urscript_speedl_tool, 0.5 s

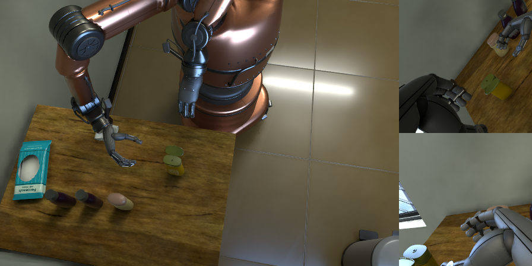R -216 978 317, 91 35 -21, -23 1 -97, 52, tips 13 7 105, 18 72 105, 3 71 105, -11 72 102. L -54 863 419, 0 100 0, 22 0 98, 40, tips 12 -13 104, 17 -66 105, 3 -66 105, -10 -66 102. Camera 1131, -2 93 36, 100 2 0

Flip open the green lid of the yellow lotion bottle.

speedl(in_tool([0.023, 0.000, -0.035, 0.00, 0.00, 0.00]), a=5) # right
rq_move(90) # right
set_thumb([0.000, 0.000, 0.000]) # right
set_index([0.000, 0.000, 0.000]) # right
set_middle([0.000, 0.000, 0.000]) # right
set_ring([0.000, 0.000, 0.000]) # right
speedl(in_tool([0.000, 0.000, 0.000, 0.00, 0.00, 0.00]), a=5) # left
rq_move(130) # left
set_thumb([0.000, 0.000, 0.000]) # left
set_index([0.000, 0.000, 0.000]) # left
set_middle([0.000, 0.000, 0.000]) # left
set_ring([0.000, 0.000, 0.000]) # left
